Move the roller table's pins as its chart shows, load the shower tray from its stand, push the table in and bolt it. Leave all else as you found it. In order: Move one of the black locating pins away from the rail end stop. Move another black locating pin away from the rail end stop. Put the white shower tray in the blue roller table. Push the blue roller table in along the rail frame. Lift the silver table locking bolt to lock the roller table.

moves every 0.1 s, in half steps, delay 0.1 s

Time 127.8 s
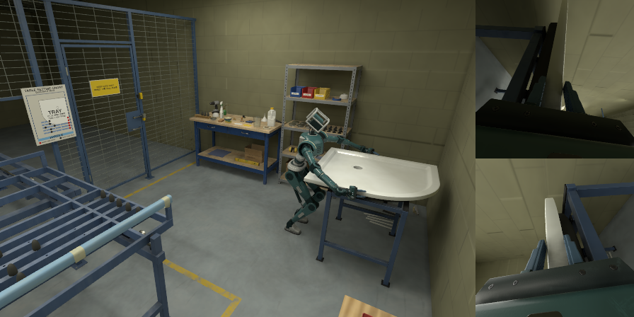C522 R762773746600510501491598483035e669740805 L889773957546511412489402482035e793739999

R502490504 L498482492
R502482504498500498500 L498476492496500496500
R502476504498500496500 L498470492494500494500
R502468504496500494500 L498464494492500494500
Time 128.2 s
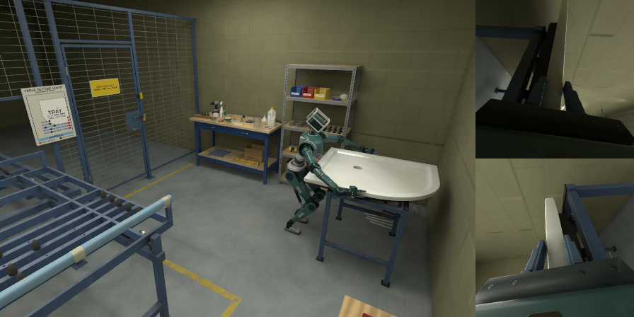C522 R762773746600510501491598483035e668740805 L889773958546511412489402482035e793739999

R502462504496500492500 L498458494
R502456504 L498452494490500492500
R502452504496500490500 L498448494
R502448504 L498446494
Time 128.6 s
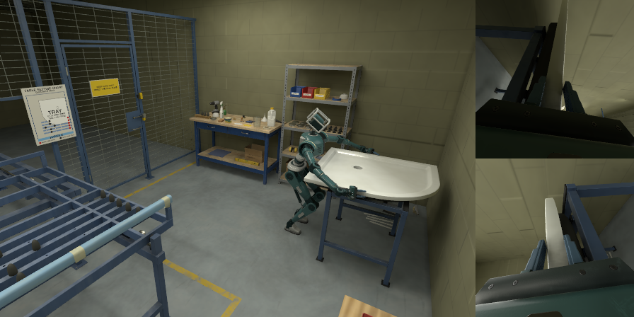C522 R762773746600510501491598483035e667740805 L889773958546511412489402482035e793739999

R500446502496500488500 L498444494488500490500
R500444502 L498442494
R500442502 L498438496
R500438502 L498436496
R500436502496500486500 L498434496486500488500
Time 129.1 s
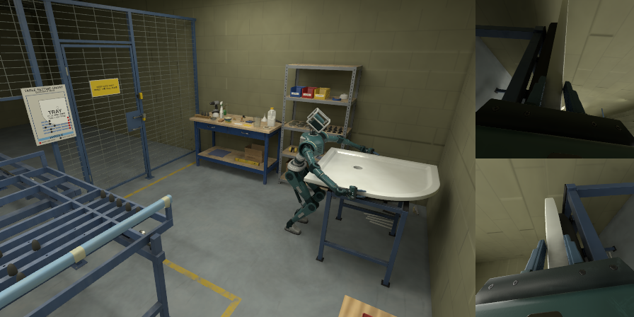C522 R762773746600510501491598482035e666739805 L889773958546511412490402482035e792738999

R500434502 L498432496
R500432502 L498430496
R500430502496502484500 L498428496
R500428502 L498426496484500488500
R500426502 L498424496
